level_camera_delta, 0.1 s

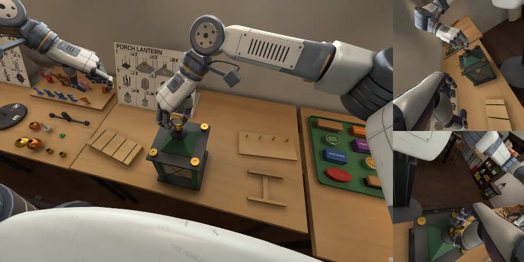R -52 375 290, 0 100 0, -84 0 -55, 28, tips 14 25 125, 24 67 126, 6 68 126, -10 40 66, -21 39 60. L -293 346 387, 0 100 0, -100 0 -1, 37, tips 15 -11 113, 15 -82 113, 6 -43 74, -10 -40 66, -22 -39 60. Base. Head 14 55. Camera 1450, 0 82 57, 100 0 0

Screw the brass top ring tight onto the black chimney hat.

R498500499500554500496t501498500i500495500m500497500r500500500l500500500 L499500500500500500501t500500500i500500500m500500499r500500500l500500500 B500500500
